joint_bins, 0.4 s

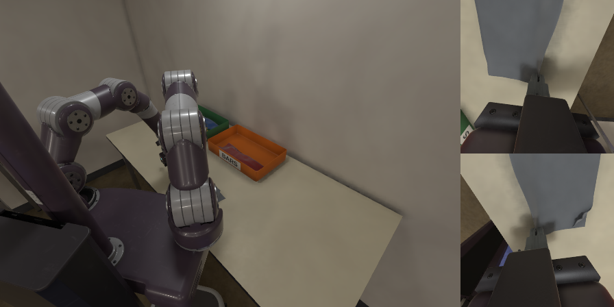R joints -23 34 31 117 4 -3 -30, 308 -84 41, 0 0 -100, 76 -65 0, 2. L joints -13 36 43 75 0 26 -117, 457 94 44, 1 0 -100, -76 65 -1, 2. Torso joints 808. Base. Camera -231 -354 760, 76 19 -62, 22 -97 -3

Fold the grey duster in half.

112 137 136 125 132 113 140 44 134 129 138 134 129 112 121 47 128 128 128 128
